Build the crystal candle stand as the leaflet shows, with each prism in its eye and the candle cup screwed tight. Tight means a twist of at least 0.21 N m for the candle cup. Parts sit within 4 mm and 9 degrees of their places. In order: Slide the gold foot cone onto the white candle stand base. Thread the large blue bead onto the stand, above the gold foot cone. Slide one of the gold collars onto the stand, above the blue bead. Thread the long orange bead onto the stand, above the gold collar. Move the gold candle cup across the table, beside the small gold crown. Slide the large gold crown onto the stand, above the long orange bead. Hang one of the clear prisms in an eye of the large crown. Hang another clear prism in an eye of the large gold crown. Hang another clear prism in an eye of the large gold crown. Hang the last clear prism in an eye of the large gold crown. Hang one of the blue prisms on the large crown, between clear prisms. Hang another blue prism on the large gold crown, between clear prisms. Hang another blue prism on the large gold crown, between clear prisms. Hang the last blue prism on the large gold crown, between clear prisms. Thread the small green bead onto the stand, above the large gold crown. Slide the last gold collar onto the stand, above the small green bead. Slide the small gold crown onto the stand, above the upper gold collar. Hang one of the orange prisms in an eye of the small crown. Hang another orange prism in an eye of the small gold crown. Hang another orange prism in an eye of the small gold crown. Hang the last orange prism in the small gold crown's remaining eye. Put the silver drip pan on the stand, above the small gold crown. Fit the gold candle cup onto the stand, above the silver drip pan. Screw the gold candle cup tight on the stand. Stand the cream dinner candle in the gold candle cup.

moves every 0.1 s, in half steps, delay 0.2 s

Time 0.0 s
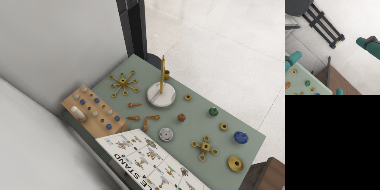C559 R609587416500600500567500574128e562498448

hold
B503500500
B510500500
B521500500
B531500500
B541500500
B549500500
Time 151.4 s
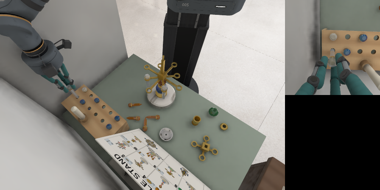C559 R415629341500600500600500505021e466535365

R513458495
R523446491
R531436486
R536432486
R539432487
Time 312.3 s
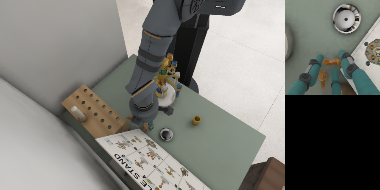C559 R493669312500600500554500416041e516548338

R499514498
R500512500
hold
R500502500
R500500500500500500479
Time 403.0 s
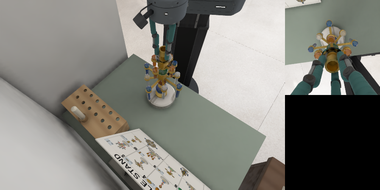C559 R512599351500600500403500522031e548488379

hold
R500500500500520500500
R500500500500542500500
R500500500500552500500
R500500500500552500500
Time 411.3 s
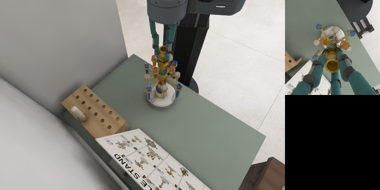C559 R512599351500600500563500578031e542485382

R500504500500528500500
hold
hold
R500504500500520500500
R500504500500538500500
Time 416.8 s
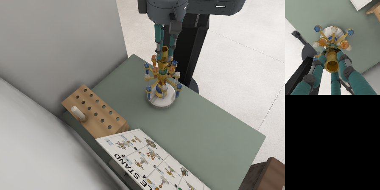C559 R512599351500600500431500428031e547487379

hold
hold
R500504500500520500500
R500504500500540500500
R500504500500548500500
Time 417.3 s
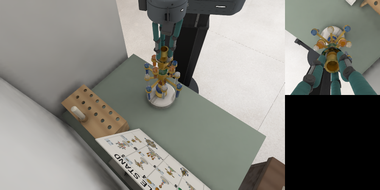C559 R512599351500600500419500441031e547487379

R500504500500548500500
R500504500500546500500
R500504500500544500500
R500504500500528500500
hold
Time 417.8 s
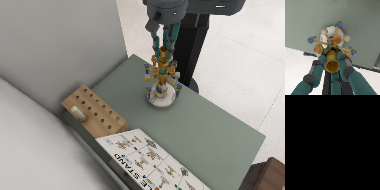C559 R512599351500600500402500480031e547487379

R500504500500502500500
hold
R500504500500504500500
R500504500500520500500
R500504500500538500500
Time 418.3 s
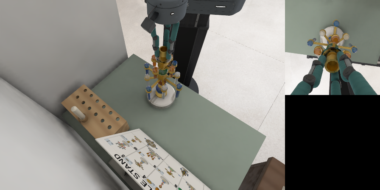C559 R512599351500600500401500485031e547488379

R500504500500546500500
R500504500500548500500
R500504500500548500500
R500504500500544500500
R500504500500528500500
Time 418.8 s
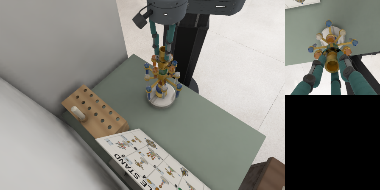C559 R512599351500600500403500524031e547488379

hold
hold
R500504500500520500500
R500504500500540500500
R500504500500546500500
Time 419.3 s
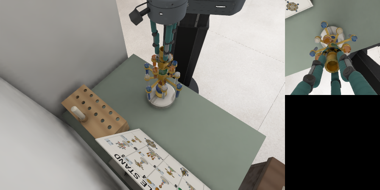C559 R512599351500600500409500541031e547488379

R500504500500548500500
R500504500500548500500
R500504500500544500500
R500504500500528500500
hold
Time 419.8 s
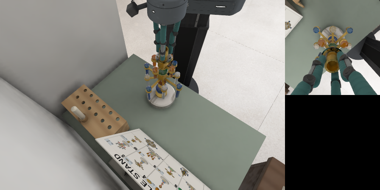C559 R512599351500600500433500575031e548488379

hold
R500502500500500500514
hold
R499500498
R500498500500498500500
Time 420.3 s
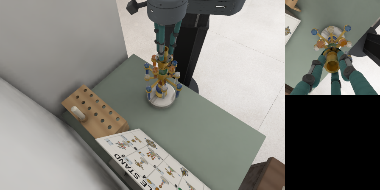C559 R512599351500600500437500578039e548488379

R500498500500484500500
R500500500500466500500
R500500500500438500500
R500500500500416500500
R500500500500404500500e503504501
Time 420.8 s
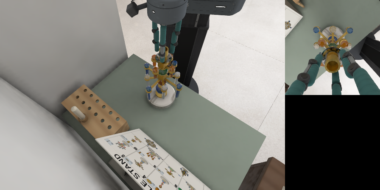C559 R512599351500600500419500559045e548488379

R500500500500402500500
R500500500500402500500
R500500500500402500500
R499500498500402500500
R500500500500404500500
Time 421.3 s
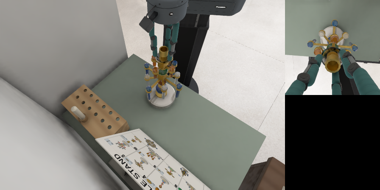C559 R512599350500600500404500472045e548488379

R500500500500404500500
R498500501500404500500
R500500500500402500500
R500500500500402500500
R500500500500404500500
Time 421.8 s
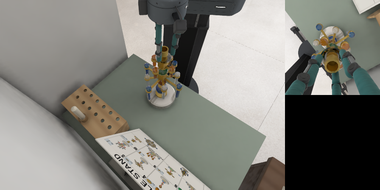C559 R512599350499600500463500407045e547487380

R500502500502404499500
R500500500502402499500
R500500500499402498500
R500500500499402498500
R500500500500402500500
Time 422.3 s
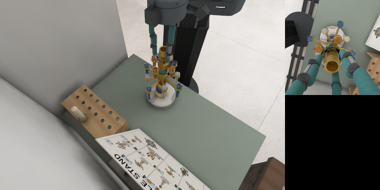C559 R512599350500600500550500414045e546487380

R500500500500404500500
R500502500500404500500e498500497
R500500500500402500500
R501500502500402500500
R498500501502402499500
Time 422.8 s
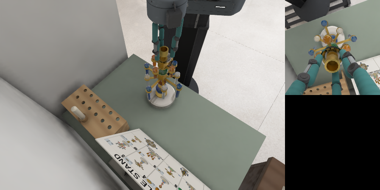C559 R512599350500600499599500487045e545486380

R497500499502402499500
R500500500500404500500
R503500501500404500500
R501500502500402500500
R498500501500402500500
